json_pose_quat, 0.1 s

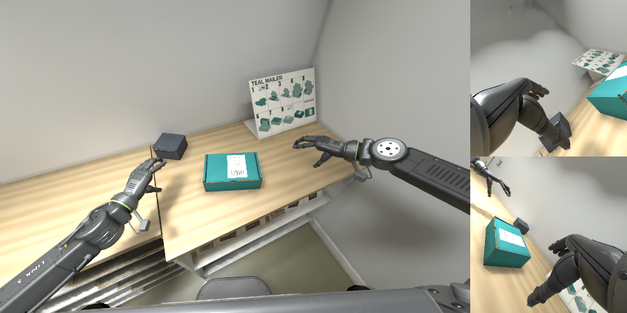R 483 -268 1042, 32 38 -87, 54 68 50, 81, tips 12 -11 103, 18 88 105, 3 90 105, -10 90 102, -23 88 86. L 444 227 1012, 70 -24 -67, -64 21 -74, 81, tips 13 11 103, 18 -86 105, 3 -90 105, -10 -90 102, -23 -88 86. Base. Head -3 48. Camera 130 -5 1444, 67 -3 -74, -5 -100 0
{"right": {"position": [0.483, -0.268, 1.042], "rotation": [0.089, 0.322, 0.911, 0.242], "gripper": 0.081, "thumb": [0.012, -0.011, 0.103], "index": [0.018, 0.088, 0.105], "middle": [0.003, 0.090, 0.105], "ring": [-0.010, 0.090, 0.102], "little": [-0.023, 0.088, 0.086]}, "left": {"position": [0.444, 0.227, 1.012], "rotation": [0.236, -0.535, 0.741, -0.331], "gripper": 0.081, "thumb": [0.013, 0.011, 0.103], "index": [0.018, -0.086, 0.105], "middle": [0.003, -0.090, 0.105], "ring": [-0.010, -0.090, 0.102], "little": [-0.023, -0.088, 0.086]}, "base": [0.000, 0.000, 0.000], "head": [-0.052, 0.837]}

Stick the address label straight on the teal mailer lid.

{"right": {"position": [0.483, -0.270, 1.042], "rotation": [0.087, 0.328, 0.909, 0.241], "index": [0.018, 0.090, 0.104]}, "left": {"position": [0.445, 0.227, 1.012], "rotation": [0.235, -0.535, 0.741, -0.331], "index": [0.018, -0.089, 0.104], "middle": [0.004, -0.090, 0.105]}, "base": [0.000, 0.000, -0.001], "head": [-0.055, 0.837]}
